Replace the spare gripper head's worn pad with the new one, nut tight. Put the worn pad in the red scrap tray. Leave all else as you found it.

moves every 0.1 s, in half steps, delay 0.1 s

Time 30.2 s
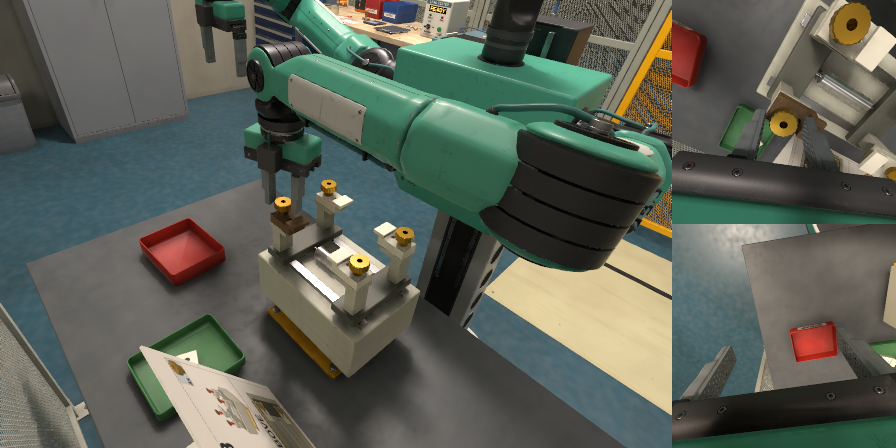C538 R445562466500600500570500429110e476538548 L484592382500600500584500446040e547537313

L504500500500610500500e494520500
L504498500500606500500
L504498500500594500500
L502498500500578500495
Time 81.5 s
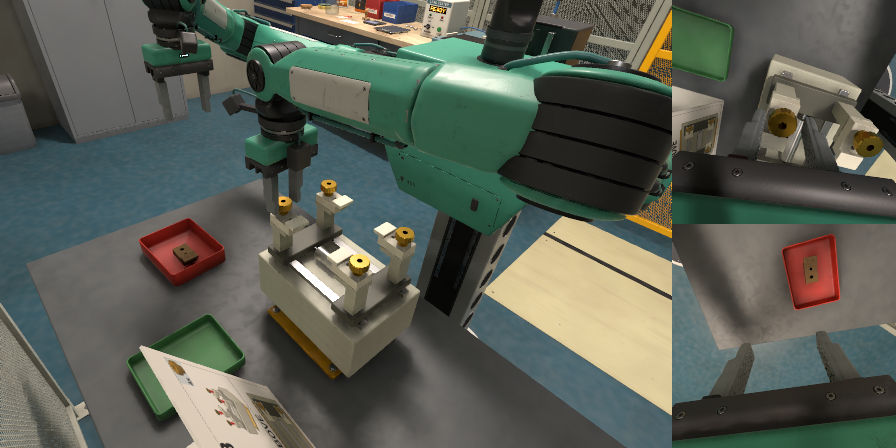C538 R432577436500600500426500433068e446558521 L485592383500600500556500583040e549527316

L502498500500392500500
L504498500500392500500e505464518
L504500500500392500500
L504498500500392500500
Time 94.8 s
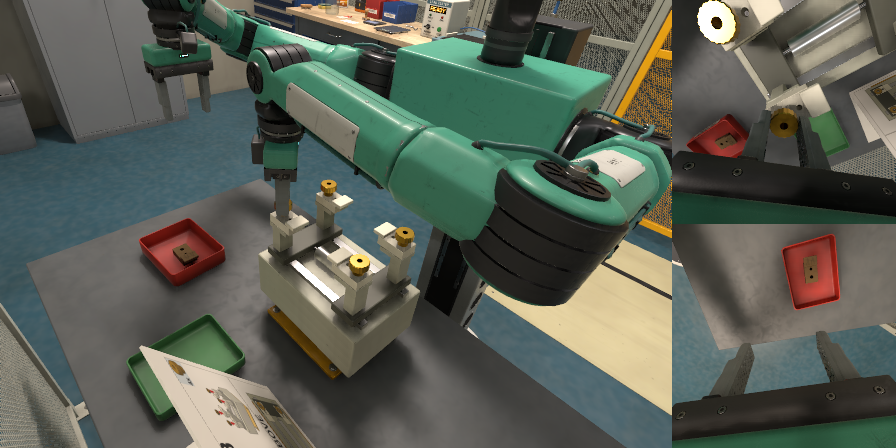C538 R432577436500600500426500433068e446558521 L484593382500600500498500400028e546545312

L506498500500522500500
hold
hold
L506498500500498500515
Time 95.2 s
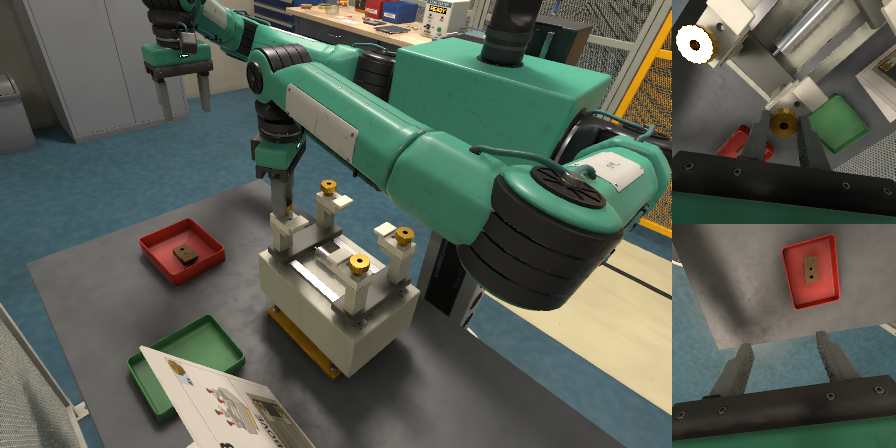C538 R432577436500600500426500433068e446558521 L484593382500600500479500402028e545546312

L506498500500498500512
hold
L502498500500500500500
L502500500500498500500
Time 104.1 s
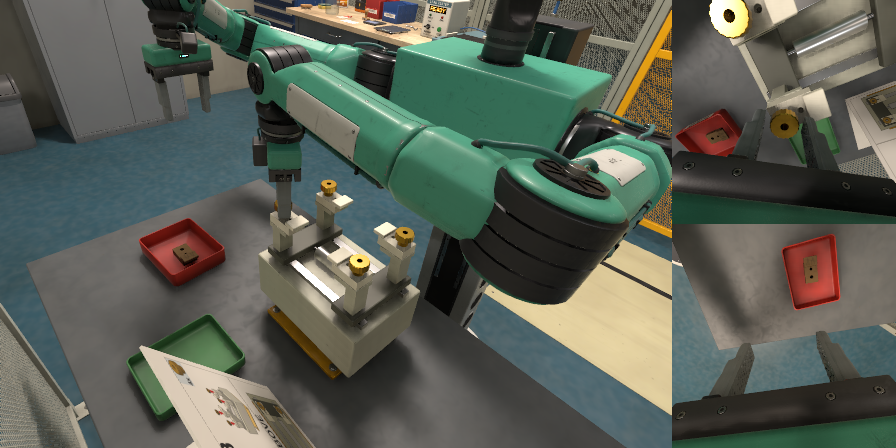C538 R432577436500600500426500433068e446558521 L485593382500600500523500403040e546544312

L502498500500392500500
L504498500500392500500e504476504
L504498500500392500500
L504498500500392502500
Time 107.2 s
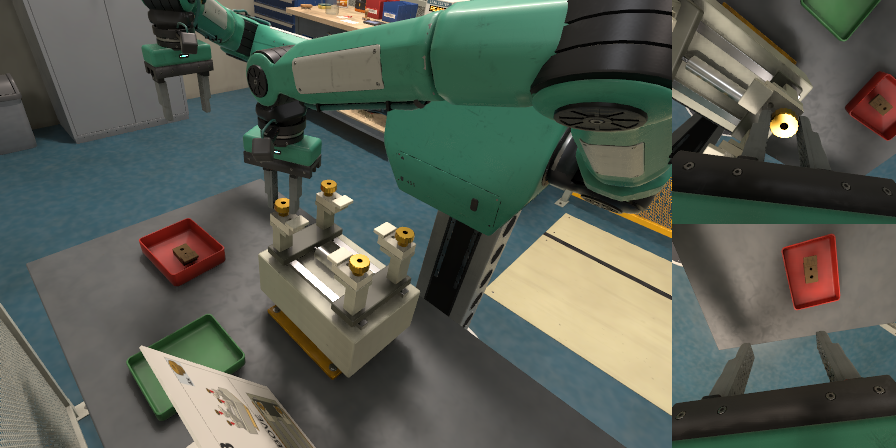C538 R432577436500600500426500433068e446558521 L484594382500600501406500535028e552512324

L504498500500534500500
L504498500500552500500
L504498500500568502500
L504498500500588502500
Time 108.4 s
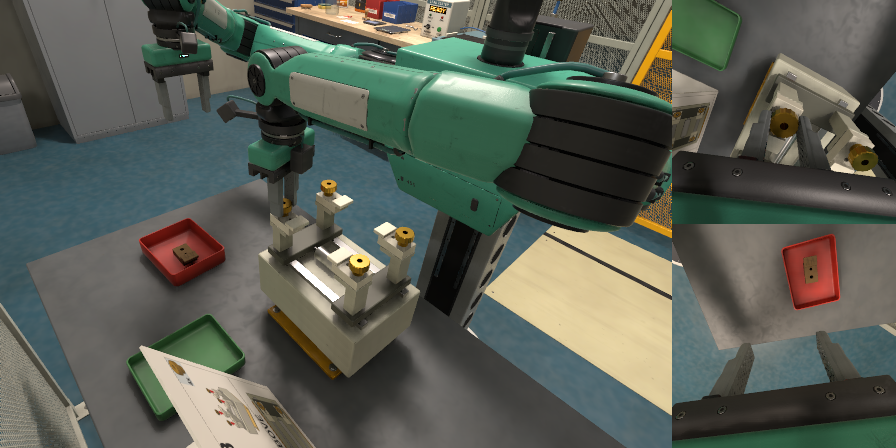C538 R432577436500600500426500433068e446558521 L485594382500600500559500581028e549529315

L504498502502608500500
L504498504502608500500
L506498504502606500500e492526498
L506496504500598500500
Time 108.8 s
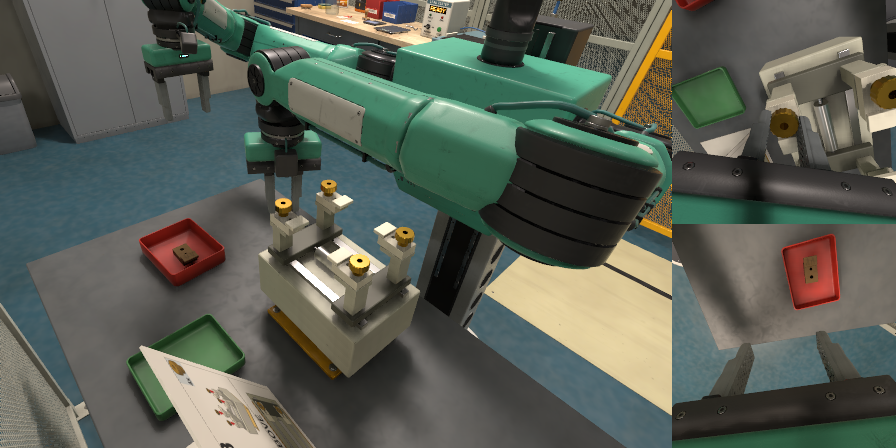C538 R432577436500600500426500433068e446558521 L484594382500600500599500513028e547536313

L506498504500586498500
L506498504502574498500
L506498504502562498500
L506498504500550498500
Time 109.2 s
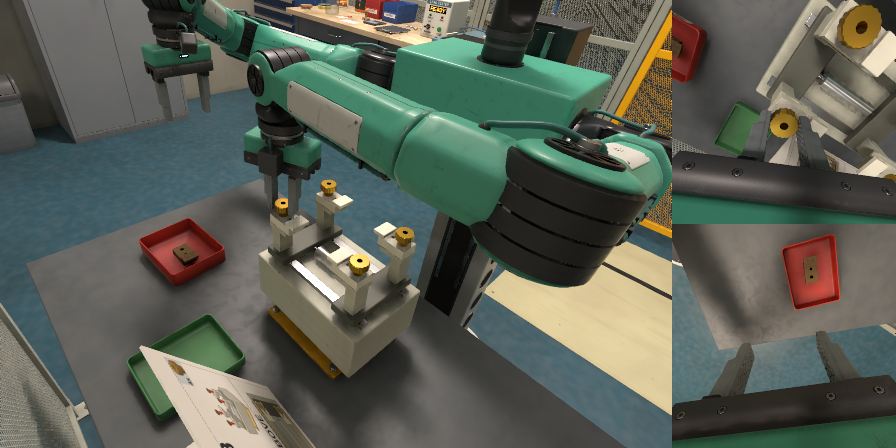C538 R432578436500600500426500433068e446558521 L484594382500600500589500454028e547540313

L506498504500540498500
L506498504500530498500
L506498504500524498500
L506500504500522498500
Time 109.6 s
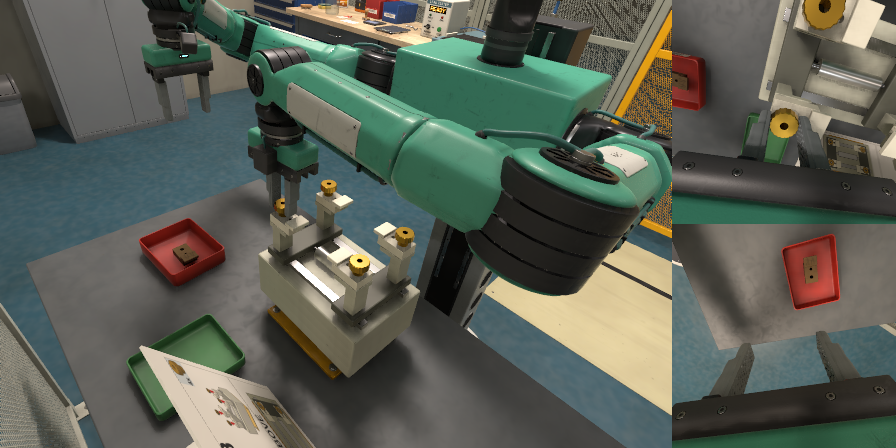C538 R432577436500600500426500433068e446558521 L484594382500600500573500432028e546542312

L506500504500520498500
L506500504500518498500
L506500502500516498500
L506500502500510498500
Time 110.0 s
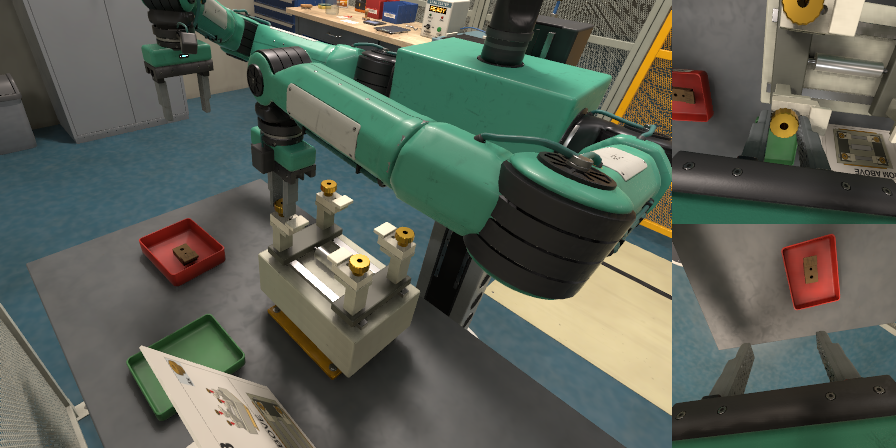C538 R432577436500600500426500433068e446558521 L484594382499600500562500422028e546543312

L506500502500504498500
hold
hold
L506498502500508498500
L508498502500516498500
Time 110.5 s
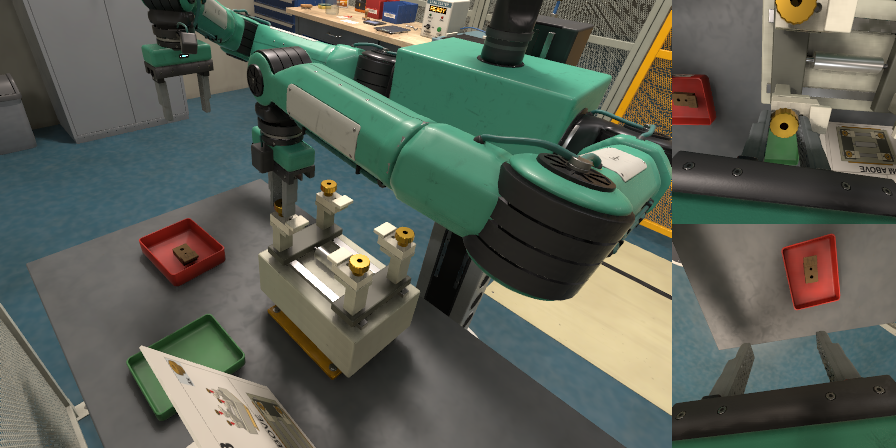C538 R432578436500600500426500433068e446558521 L484594382499600500560500420028e546543312

L506498502500518498500
L506498502500518498500
L506498502500520498500
L506498500500518500500
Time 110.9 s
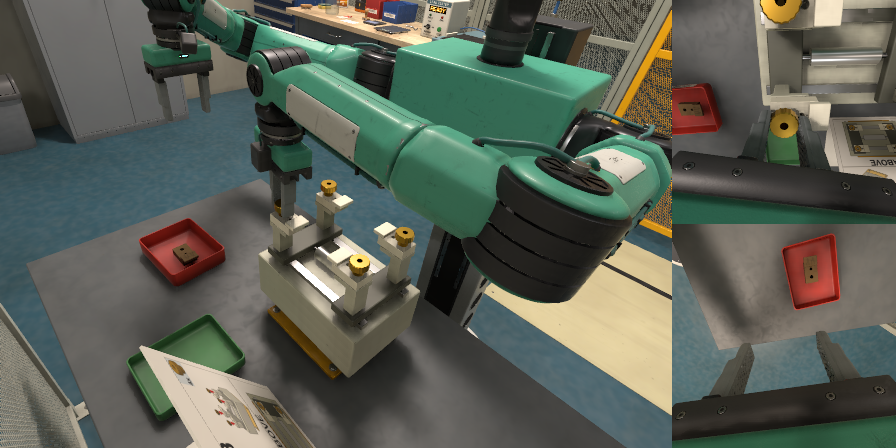C538 R432578436500600500426500433068e446558521 L484594382500600500549500413028e546544312

L506498500500512500500
hold
hold
L506498500500510498500
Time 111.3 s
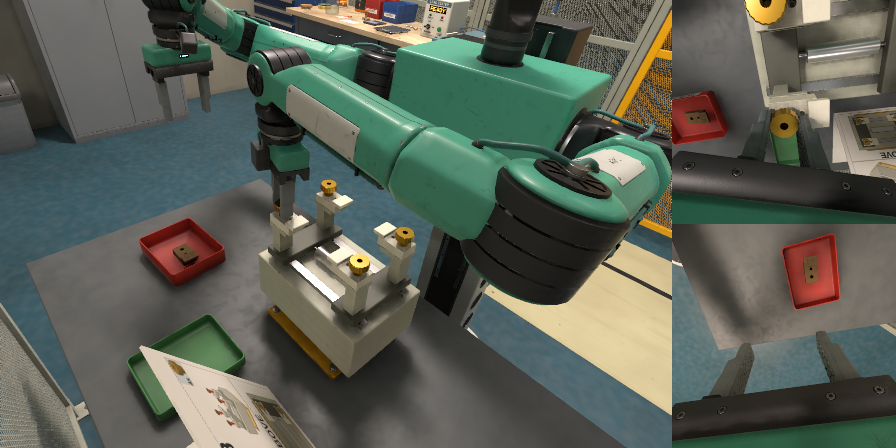C538 R432578436500600500426500433068e446558521 L484594382500600500542500409028e546545312

L506496502500520498500
L506496502500524500500
L506496502500526500500
L506496502500526500500
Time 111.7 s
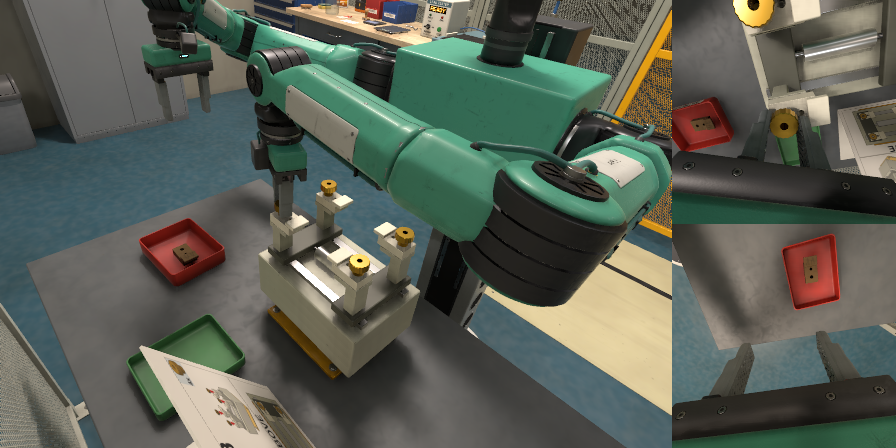C538 R432578436500600500426500433068e446558521 L484594382500600500532500405028e546545312

L506496500500524500500
L504496500500516500500
L504496500500508500500
hold
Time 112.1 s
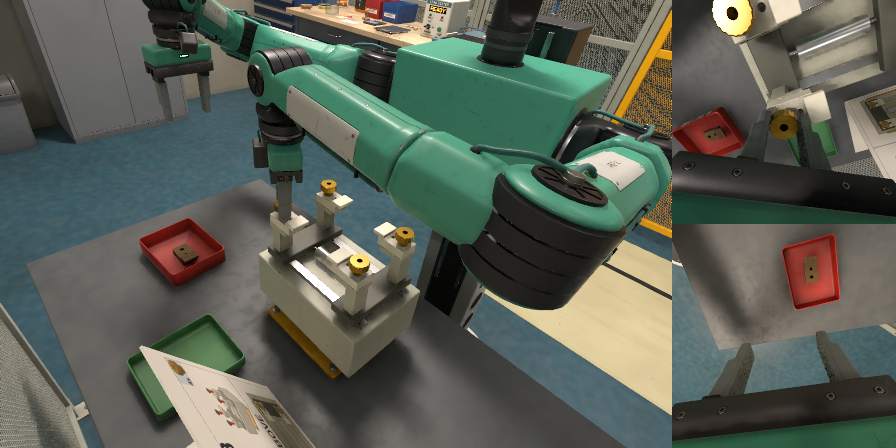C538 R432577436500600500426500433068e446558521 L485594382500600500518500402029e546546312

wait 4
L504496502
hold
hold
L504496502500512500500e498496504
L504496502500522500500
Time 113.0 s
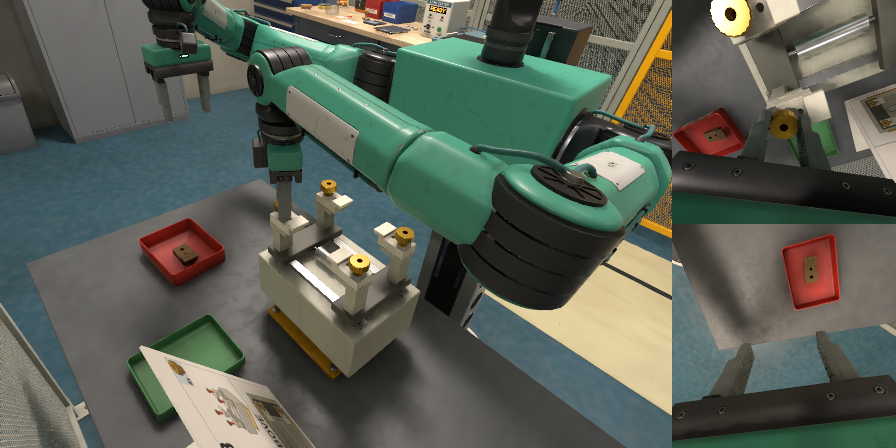C538 R432577436500600500426500433068e446558521 L485594382500600500518500402029e545546312

L502496502500526500500
L502496502500526500500
L502496502500526500500
L502498502500524500500
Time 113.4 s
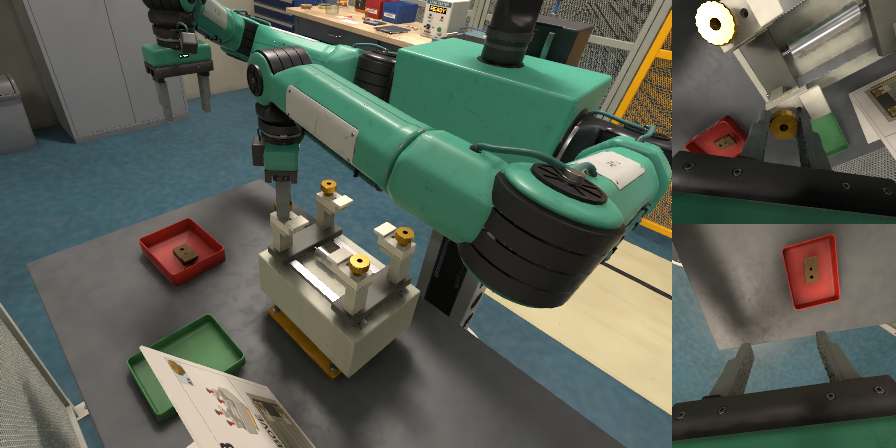C538 R432577436500600500426500433068e446558521 L485594382500600500502500400029e545546312

L502498502502516500500
hold
hold
L502498502500502502521
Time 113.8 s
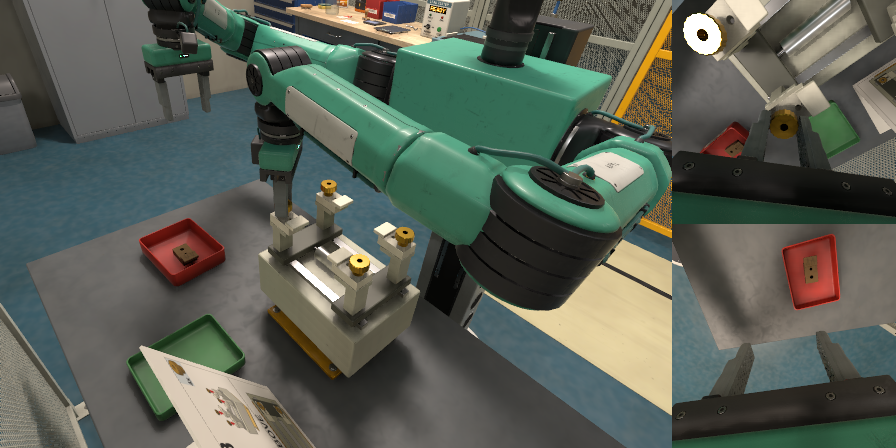C538 R432577436500600500426500433068e446558521 L485594382501600500491500400029e545546312

hold
hold
hold
L504496500500500500504
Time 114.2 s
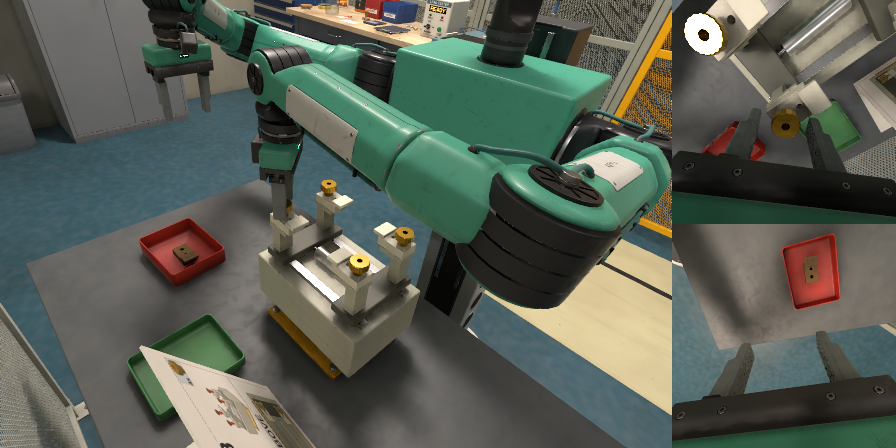C538 R432577437500600500426500433068e446558521 L484594383500600500490500400050e545546312

L504488500
L502476500500500500504
L504466498
L506458498500500500508
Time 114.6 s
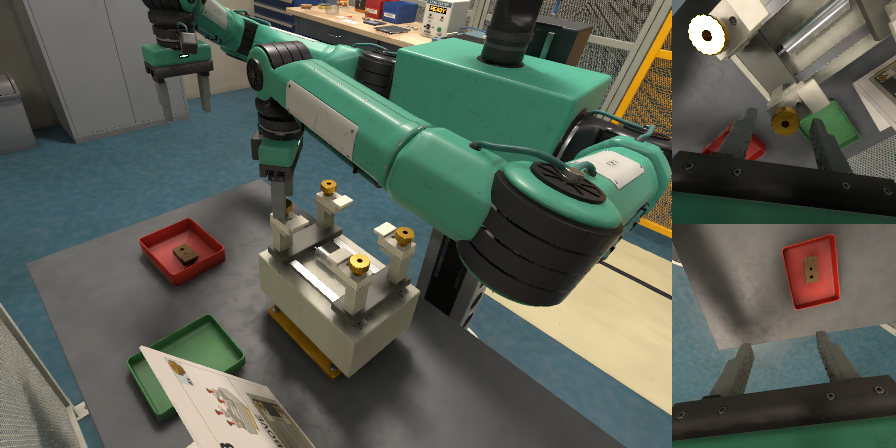C538 R432577436500600500426500433068e446558521 L484591383500600500490500400058e545545313

L510448495
L515438487500500500507
L528438464
L542444440500500500507e550472461
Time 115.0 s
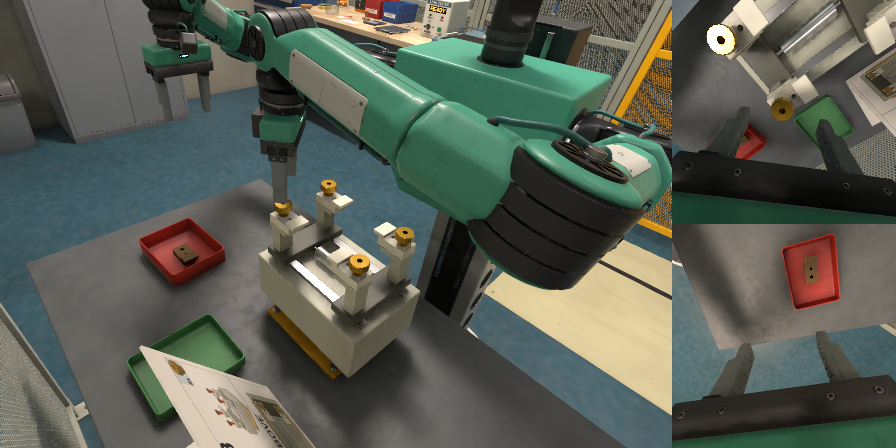C538 R432578436500600500426500433068e446558521 L486581381500600500490500400073e547540312

L555452423e575454450
L561462420500500500503e581462449
L559472421e575486450
L553482423500500500503e569504454
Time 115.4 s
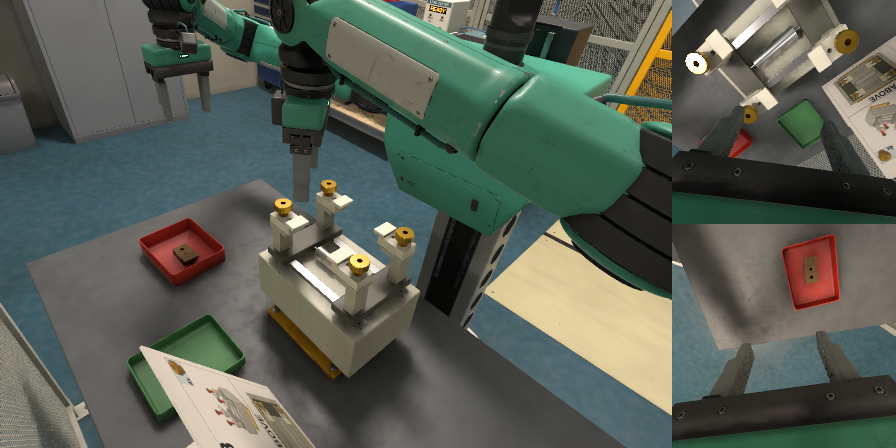C538 R432577436500600500426500433068e446558521 L496571366500600500490500400083e562532302

L551486423e569510456
L553488425500500498503e569512460
L556490427e568512464
L556494433e568512468
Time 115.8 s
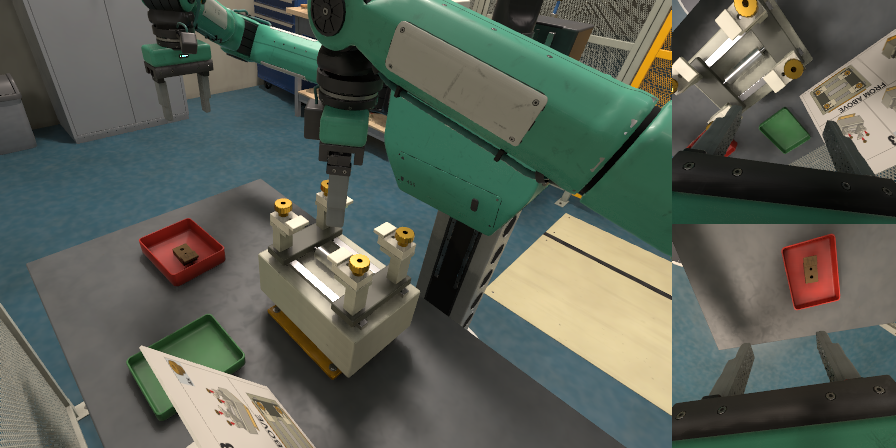C538 R432578436500600500426500433068e446558521 L507567350500600500490500400089e577533293

L543496449
L528496464
L515496483
hold
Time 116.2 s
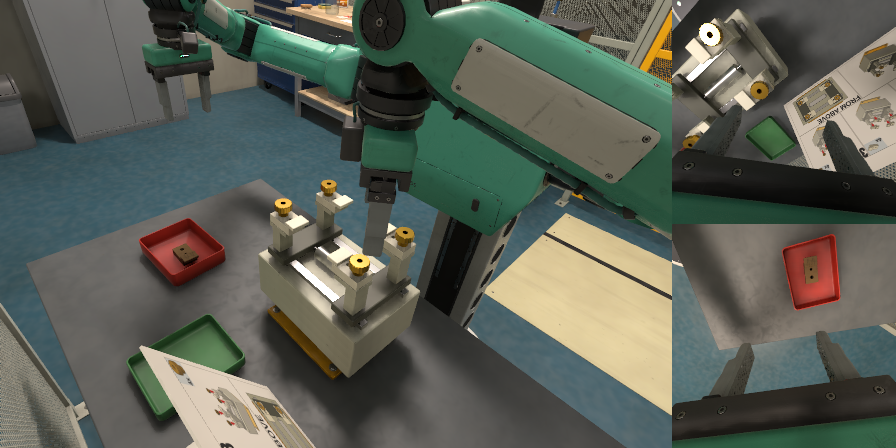C538 R432577436500600500426500433068e446558521 L515567338500600500490500400089e589536287

L504498500
hold
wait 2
L502500498
hold
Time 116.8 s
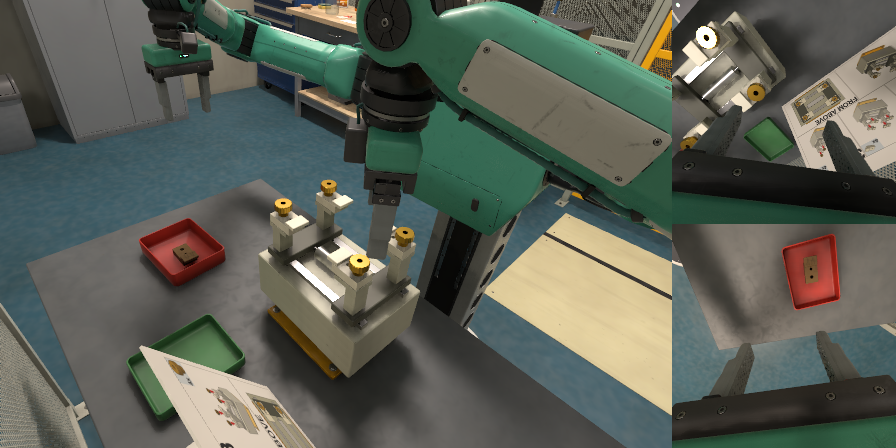C538 R432577436500600500426500433068e446558521 L516567337500600500490500400089e590536287

hold
L504500500
hold
hold
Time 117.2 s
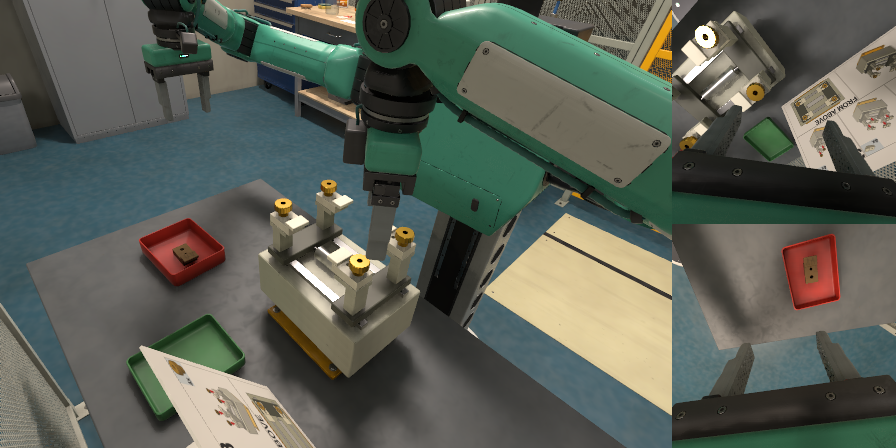C538 R432577436500600500426500433068e446558521 L516567337500600500490500400089e590536287

hold
hold
hold
hold
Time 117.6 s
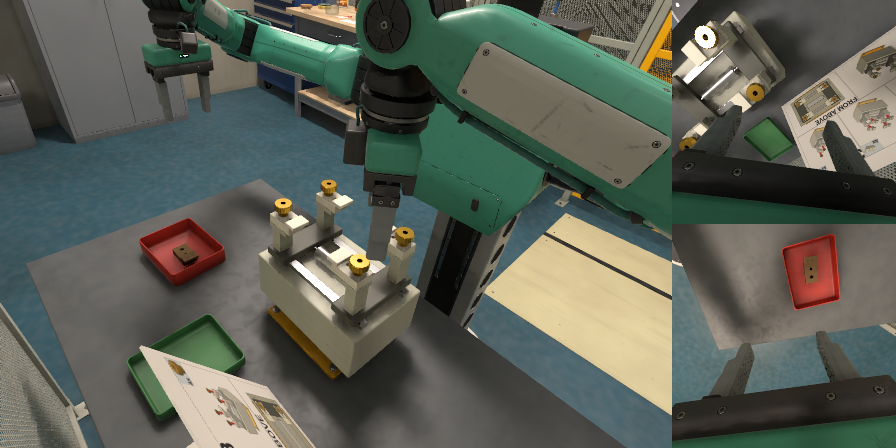C538 R432577436500600500426500433068e446558521 L516567337500600500490500400089e590536287

done
